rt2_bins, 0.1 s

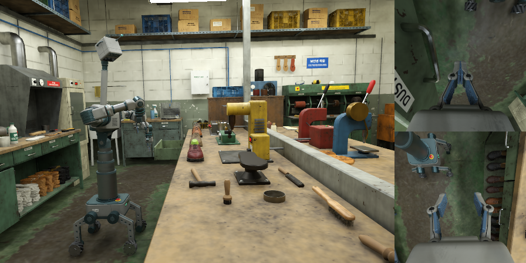R 407 -375 1017, -1 38 -93, 100 0 -1, 60. L 305 384 737, 0 1 -100, -100 0 0, 0. Base. Camera 818 -2283 1242, -1 99 -12, 100 1 -3

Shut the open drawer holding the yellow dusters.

0 128 128 128 128 128 128 97 137 128 127 127 125 128 255 128 128 128
